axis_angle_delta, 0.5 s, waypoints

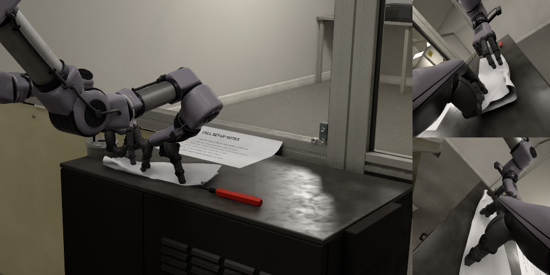R 577 -152 18, 12 11 -99, -3 99 11, 96, tips 15 -12 123, 26 102 126, 5 106 126, -11 40 66, -27 38 60. L 616 -10 12, 14 -39 -91, -31 86 -41, 0, tips 21 -44 80, 20 -48 125, 5 -43 74, -11 -40 66, -27 -38 60. Base. Camera -598 -1224 515, 76 60 -25, 63 -78 1

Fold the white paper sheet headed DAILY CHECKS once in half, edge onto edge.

right position: -0.5 0.2 -0.3; rotation: -0.81 -0.04 0.59 6.0; thumb: 0.0 0.0 0.0; index: 0.0 0.4 -0.2; middle: 0.0 0.0 -0.1; ring: 0.0 0.0 0.0; little: 0.0 0.0 0.0
left position: 0.0 0.0 -0.1; thumb: 0.0 0.0 0.0; index: 0.0 -0.1 0.0; middle: 0.0 0.0 0.0; ring: 0.0 0.0 0.0; little: 0.0 0.0 0.0
base: 0.0 0.0 0.0
